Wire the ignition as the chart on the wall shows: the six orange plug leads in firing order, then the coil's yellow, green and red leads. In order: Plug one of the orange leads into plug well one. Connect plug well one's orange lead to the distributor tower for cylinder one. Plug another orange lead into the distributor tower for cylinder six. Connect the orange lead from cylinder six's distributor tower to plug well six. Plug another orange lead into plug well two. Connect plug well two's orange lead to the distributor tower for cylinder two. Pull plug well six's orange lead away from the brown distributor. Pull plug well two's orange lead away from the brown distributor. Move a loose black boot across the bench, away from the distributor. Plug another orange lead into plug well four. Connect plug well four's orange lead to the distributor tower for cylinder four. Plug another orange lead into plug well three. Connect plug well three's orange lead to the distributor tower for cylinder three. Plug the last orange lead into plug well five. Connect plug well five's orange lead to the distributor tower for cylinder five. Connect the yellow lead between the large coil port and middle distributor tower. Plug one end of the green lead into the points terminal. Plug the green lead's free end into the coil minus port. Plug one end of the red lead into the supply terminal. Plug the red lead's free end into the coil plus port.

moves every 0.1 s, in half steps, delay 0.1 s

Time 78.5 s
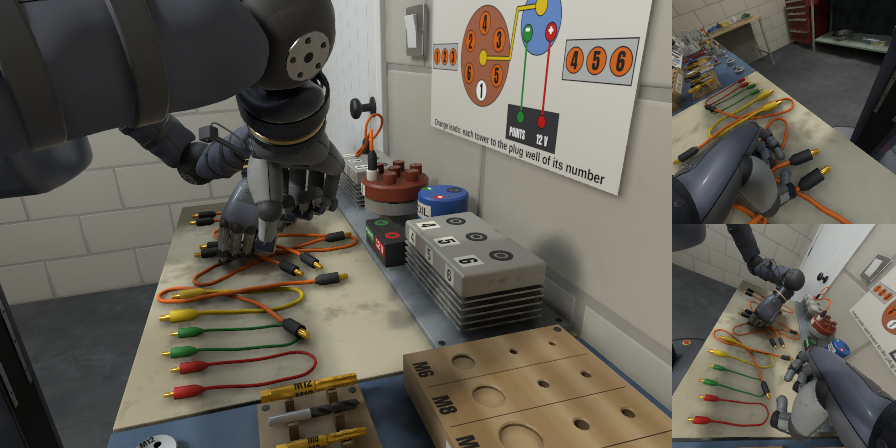C522 R477545350483598503514500599011t517528606i517566608m506543574r490540566l479539559e423504277 L445581419467594510506491599005t518467606i518439608m507457574r490460566l479461559e416558494

hold
Li500505500
Li500505500
Li500505500
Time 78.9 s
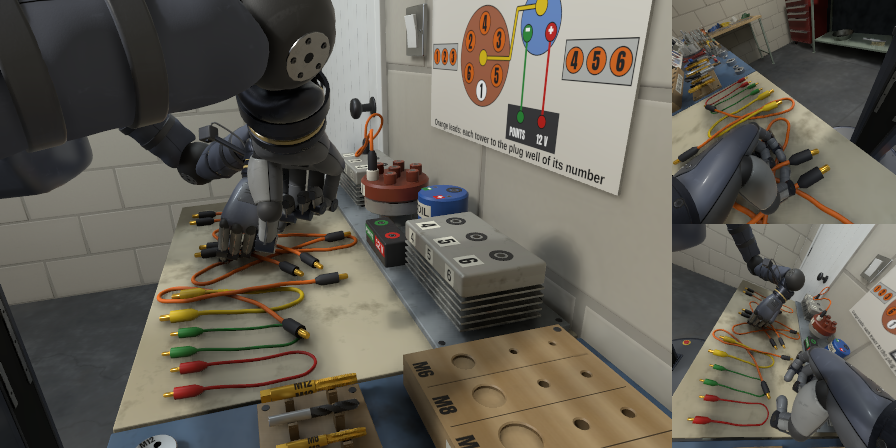C522 R477545350483598503514500599011t517528606i517566608m506543574r490540566l479539559e423504277 L445581419467594510506491599000t518464607i519443609m507457574r490460566l479461559e416558494

Lt500502499i501506499
Li501506498
Lt500496498i501504497
Lt501486493i502511492m500500498r500500498l500500498
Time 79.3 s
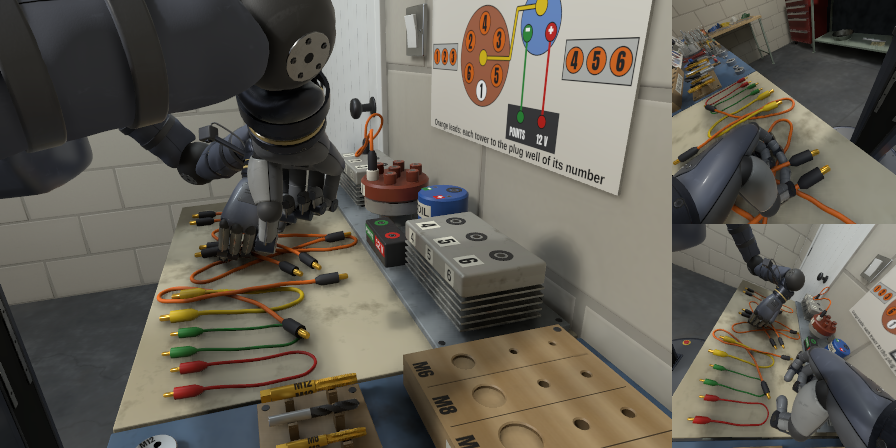C522 R477545350483598503514500599011t517528606i517566608m506543574r490540566l479539559e423504277 L445581419467594510506491599000t518466606i519447608m507457574r490460566l479461559e416558494

Lt502478487i504517486m500500497r500500497
Lt502477486i504520484m500500497r500500497l501500497
Lm500500497r500500497
Li504520486m500500497r500500497l501499498
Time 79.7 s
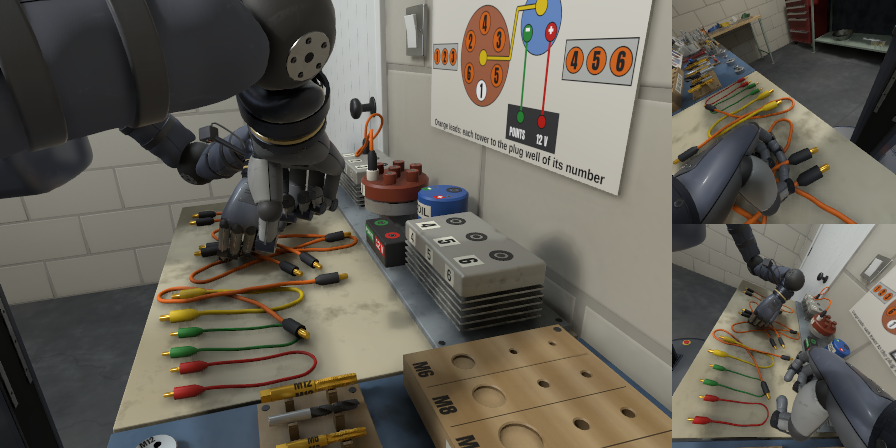C522 R477545350483598502514500599011t517528606i517566608m506543574r490540566l479539559e423504277 L445581419467594510506491599000t518463605i519447607m507457570r490460562l479461556e416558494

Lm500500497r500500497l501499498
Lm500500497r500500497l500500498
Lm500500497l500500498
Lt503478486m500500497r500499497l500500498
